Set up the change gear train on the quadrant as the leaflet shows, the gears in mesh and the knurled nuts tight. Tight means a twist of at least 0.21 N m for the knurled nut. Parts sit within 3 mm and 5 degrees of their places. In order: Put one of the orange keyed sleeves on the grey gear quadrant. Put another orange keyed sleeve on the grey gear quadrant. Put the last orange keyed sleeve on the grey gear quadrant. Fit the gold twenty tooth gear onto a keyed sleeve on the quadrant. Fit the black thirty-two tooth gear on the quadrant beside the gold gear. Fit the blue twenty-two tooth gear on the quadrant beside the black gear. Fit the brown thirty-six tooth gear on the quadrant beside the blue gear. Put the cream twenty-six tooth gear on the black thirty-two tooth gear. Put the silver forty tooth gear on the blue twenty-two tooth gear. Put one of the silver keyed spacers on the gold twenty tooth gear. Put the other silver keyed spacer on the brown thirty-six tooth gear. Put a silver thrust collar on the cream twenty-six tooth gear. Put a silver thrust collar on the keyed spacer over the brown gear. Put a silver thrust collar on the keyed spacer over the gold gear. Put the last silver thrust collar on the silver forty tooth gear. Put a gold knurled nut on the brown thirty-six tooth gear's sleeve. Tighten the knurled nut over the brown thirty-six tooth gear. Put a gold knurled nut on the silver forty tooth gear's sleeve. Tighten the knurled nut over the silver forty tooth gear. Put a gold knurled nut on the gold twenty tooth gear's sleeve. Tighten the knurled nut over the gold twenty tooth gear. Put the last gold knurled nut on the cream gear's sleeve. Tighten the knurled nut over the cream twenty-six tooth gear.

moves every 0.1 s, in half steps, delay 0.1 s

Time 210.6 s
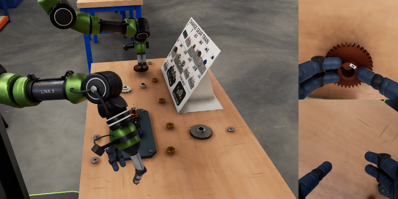C532 R484638392500600500433500574052t500465645i512534647m488534647e388588425 L487661594500600499484501599021t500520628i512482630m488482631e412579549

hold
hold
L497494490500504500500
L495490478500508500500
L495484457500516500500
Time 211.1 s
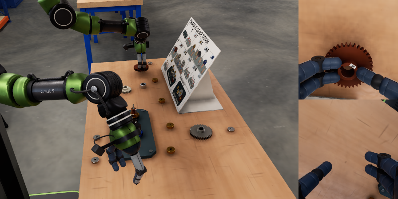C532 R484638392500600500433500574052t500465645i512534647m488534647e388588425 L487661594500600499485501599021t500520628i512482630m488482631e412579549

L496480441500522500500
L497478429500526500500
L495478426500526500500
L495480426500526500500
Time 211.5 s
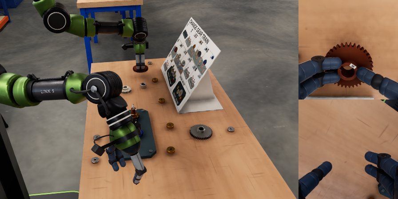C532 R484638392500600500433500574052t500465645i512534647m488534647e388588425 L486658585499600500496500600021t500520628i512482630m488482631e407582545

L493480427500526500500
L494480429500528500500
L493478427500528500500t500493498i500507497m500508496
L495478426500528500500
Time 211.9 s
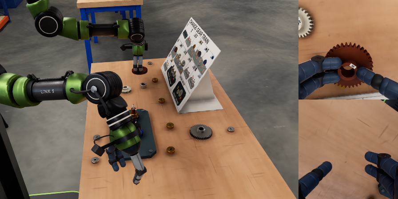C532 R484638392500600500433500574052t500465645i512534647m488534647e388588425 L486655573499600500511500599021t500520628i512482630m488482631e401584540

L496478425497528499500
L497478427497528499500
L497478427497528499500
L496478428500526500500
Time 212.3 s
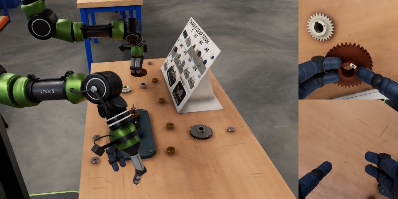C532 R484638392500600500433500574052t500465645i512534647m488534647e388588425 L486651561499600500526500597021t500520629i512482631m488482631e396585537

L496478428500526500500
L496478428500526500500
L494480429498528501500
L496478428498528501500
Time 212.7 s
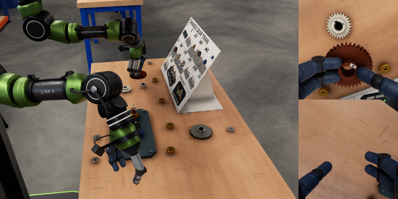C532 R484638392500600500433500574052t500465645i512534647m488534647e388588425 L485648550499600500540500592021t500520629i512482631m488482631e392586535

L497480427498528501500
L498478424500528500500
L496478425500528500500
L495480426499528498500
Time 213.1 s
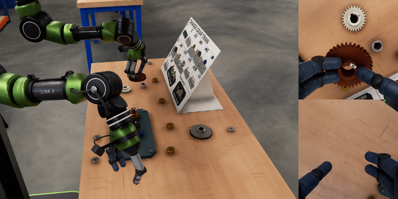C532 R484638392500600500433500574052t500465645i512534647m488534647e388588425 L485645538499600500553500585021t500520629i512482631m488482631e390586534

L494482429497528499500
L496486428497528499500
L497486427498528501500
L498490424500528500500
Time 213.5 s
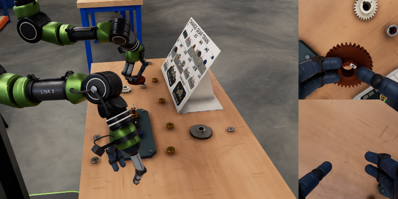C532 R484638392500600500433500574052t500465645i512534647m488534647e388588425 L484643526499600500566501575021t500520629i512482631m488482631e389587532

L498494424500528500500
L498498424500528500500
L497500427500528500500
L495498426498528501500
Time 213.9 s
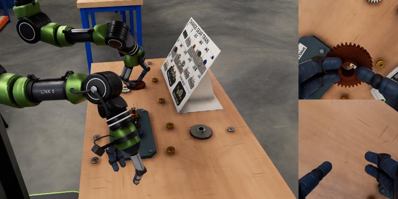C532 R484638392500600500433499574052t500465645i512534647m488534647e388588425 L485642514499600501577500564021t500520629i512482631m488482631e389586531

L492498425498528501500
L494498424497528499500
L496498423499528498500
L496496425499528498500
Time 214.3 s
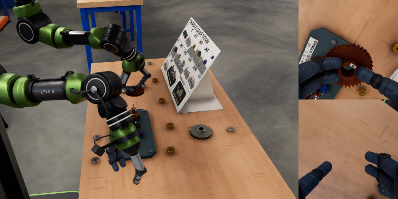C532 R484638392500600500433500574052t500465645i512534647m488534647e388588425 L484642502499600500585501552021t500520629i512482631m488482631e390586529

L498496424500528500500
L497498422498528501500
L496500423498528501500
L496498425498528501500
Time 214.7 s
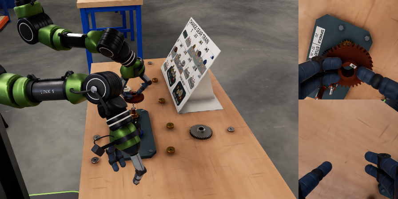C532 R484638392500600500433499574052t500465645i512534647m488534647e388588425 L484642490499600501592501538021t500520629i512482631m488482631e392586526

L496498428500530500500
L496498428500530500500
L495500426499528498500
L494500424497528499500
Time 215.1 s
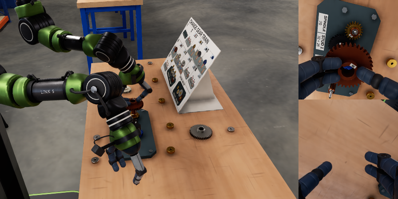C532 R484638392500600500433499574052t500465645i512534647m488534647e388588425 L484642478499600501597501523021t500520629i512482631m488482631e394585522

L495500426498528501500
L495498426498528501500
L493498427500528500500
L492498425497528499500
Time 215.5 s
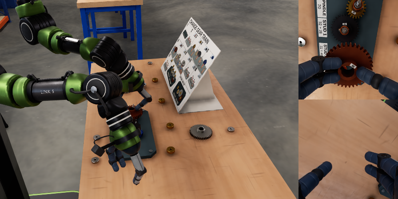C532 R484638392500600500433499574052t500465645i512534647m488534647e388588425 L483642466498600501600501508021t500520629i512482631m488482631e397583518

L491498428499528498500
L493502436497526499500
L495508448498520501500
L496514466498514501500
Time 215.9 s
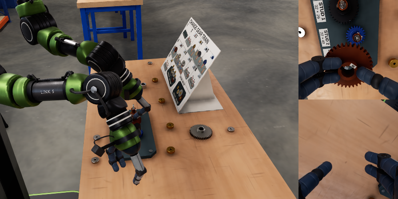C532 R484638392500600500433499574052t500465645i512534647m488534647e388588425 L482642454499600501600501493021t500520629i512482631m488482631e400582513

L498518483
L496516493
L497512499
hold
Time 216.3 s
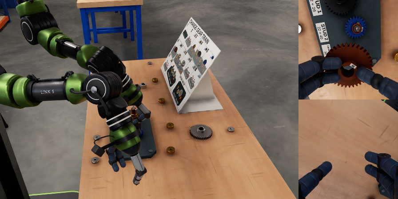C532 R484638392500600500433499574052t500465645i512534647m488534647e388588425 L482645451499600500599502488021t500520629i512482631m488482631e401581511

hold
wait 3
L497500504
hold
hold
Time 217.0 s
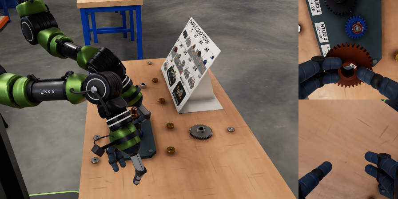C532 R484638392500600500433499574052t500465645i512534647m488534647e388588425 L482646451499600500599501488021t500520629i512482631m488482631e401581511

L497498504
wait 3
L496502502
L496508502501500497500
L496514502
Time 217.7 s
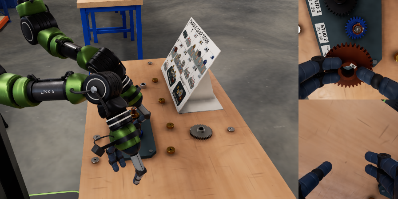C532 R484638392500600500433499574052t500465645i512534647m488534647e388588425 L482646451499600500599501488021t500520629i512482631m488482631e401581512

L498518501
L498520501
L498522501
L496522502
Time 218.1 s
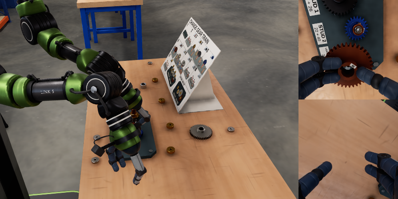C532 R484638392500600500433499574052t500465645i512534647m488534647e388588425 L482649451500600501599500488021t500520629i512482631m488482631e401581511

L496518502
L496512502
L499508503
hold
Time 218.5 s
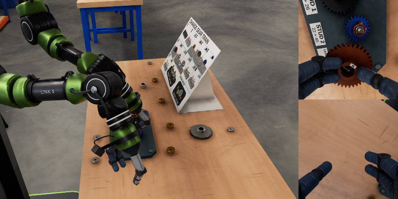C532 R484638392500600500433499574052t500465645i512534647m488534647e388588425 L482652451500600501599500488021t500520629i512482631m488482631e401581511

hold
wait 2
L497498499
L497496499
hold
